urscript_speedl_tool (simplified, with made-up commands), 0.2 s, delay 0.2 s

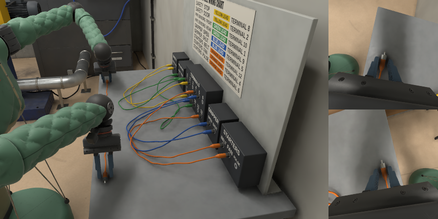R -186 583 594, 7 91 -42, -99 0 -17, 26. L -320 582 1320, -7 91 42, 98 0 18, 26. Base. Camera 600, 0 51 86, 100 0 0

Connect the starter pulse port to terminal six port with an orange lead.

right: speedl(in_tool([0.000, -0.001, 0.002, 0.02, -0.03, 0.01]), a=5)
right: rq_move(254)
left: speedl(in_tool([0.000, 0.004, 0.001, 0.00, 0.00, 0.00]), a=5)
left: rq_move(255)
set_base([0.000, 0.000, 0.00])
